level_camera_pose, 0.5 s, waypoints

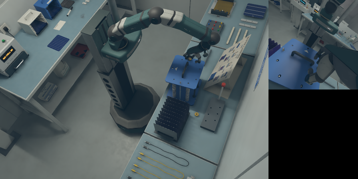R 193 1236 933, -1 98 -19, -85 9 51, 24, tips 16 20 106, 16 74 108, 6 43 74. Base. Camera 1564, -14 85 52, 99 16 0
R548809483499598481415509551024t500500500i500500500m500500500 B500500500

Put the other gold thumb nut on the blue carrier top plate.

R549809484499598481415509551024t500499500m500500499 B500500429
